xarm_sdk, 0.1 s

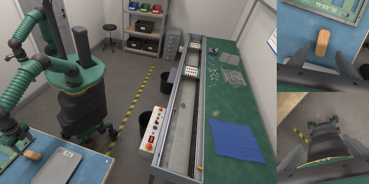R 293 -14 291, 0 0 -100, 0 -100 0, 100. L 490 522 225, 0 0 -100, -83 -55 0, 66. Base. Camera 357 1216 1011, -53 -54 -66, -74 67 4
right.set_servo_cartesian([292.7, -14.1, 291.2, 179.9, 0.0, 0.1])
right.set_gripper_position(772)
left.set_servo_cartesian([490.4, 522.3, 225.1, -179.9, -0.3, -56.5])
left.set_gripper_position(510)
base.move(0.0, 0.0, 0.0)

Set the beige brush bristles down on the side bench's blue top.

right.set_servo_cartesian([293.0, -13.7, 291.1, 179.9, 0.0, 0.1])
left.set_servo_cartesian([489.5, 523.8, 256.2, -179.9, -0.3, -56.5])
